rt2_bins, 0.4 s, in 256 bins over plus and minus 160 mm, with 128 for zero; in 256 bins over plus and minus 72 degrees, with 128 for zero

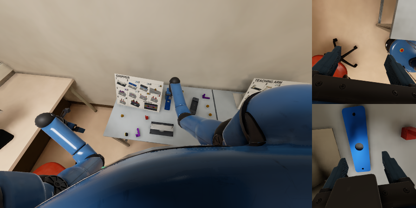R 566 -290 79, 0 2 -100, -38 -92 -2, 76. L 442 457 190, 11 3 -99, -49 -87 -8, 94. Base. Head -16 60. Camera 95 -19 895, 48 -13 -87, -27 -96 0

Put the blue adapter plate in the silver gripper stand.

0 138 134 124 126 129 124 49 128 128 128 128 128 128 0 128 128 128 128 128
